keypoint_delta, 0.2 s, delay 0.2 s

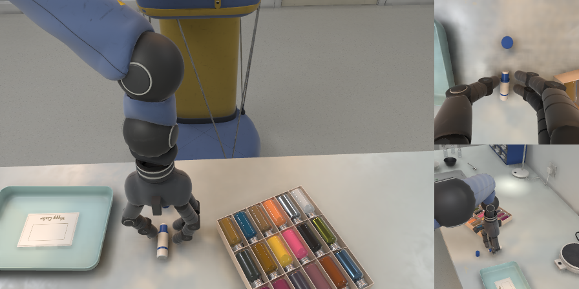R -100 640 342, -2 100 -6, 100 3 5, 27, tips 0 -25 176, 15 25 178, -15 25 178. Camera 666, 0 75 66, 100 0 0

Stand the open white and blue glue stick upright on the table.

R500505500496500500505500500t500500501i500499501m500499500
